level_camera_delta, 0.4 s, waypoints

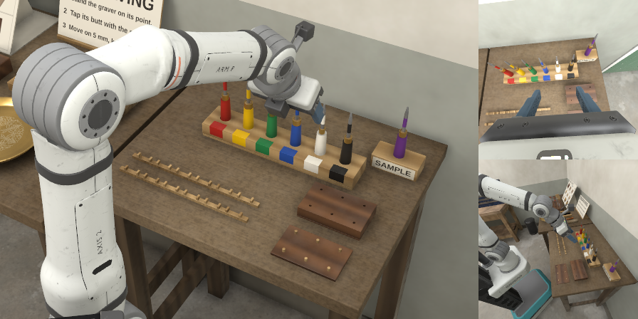R 96 806 1004, 27 84 47, 87 0 -50, 70. Base. Camera 1039, 0 68 74, 100 1 0

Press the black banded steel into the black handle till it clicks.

done
